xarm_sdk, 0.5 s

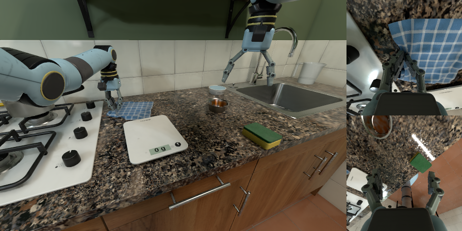R 641 5 170, 0 0 -100, 0 -100 0, 104. L 579 520 9, 0 0 -100, 43 -90 0, 3. Head 24 29. Camera 155 37 289, 80 36 -48, 41 -91 0
right.set_servo_cartesian([640.8, 5.5, 170.4, -180.0, -0.1, -0.1])
right.set_gripper_position(850)
left.set_servo_cartesian([579.0, 519.7, 9.5, 179.9, -0.2, 25.2])
left.set_gripper_position(27)
head.move(24.2, 28.7)

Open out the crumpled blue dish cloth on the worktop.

right.set_servo_cartesian([641.6, 5.7, 169.9, -180.0, 0.0, -0.1])
left.set_servo_cartesian([581.9, 512.2, 24.8, 182.9, 0.1, 25.2])
left.set_gripper_position(50)
